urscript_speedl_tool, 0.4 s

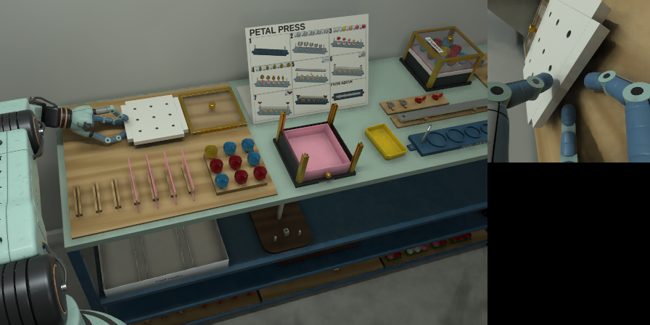R -302 997 994, 88 38 28, -36 93 -12, 40, tips 0 -28 146, 24 14 147, -25 14 147. Base. Camera 1030, 5 75 66, 100 -7 0

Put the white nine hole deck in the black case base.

speedl(in_tool([-0.001, -0.010, 0.023, 0.00, 0.00, 0.00]), a=5)
rq_move(182)
set_thumb([0.000, 0.000, 0.000])
set_index([0.000, 0.000, 0.000])
set_middle([0.000, 0.000, 0.000])
set_base([0.000, 0.000, 0.000])
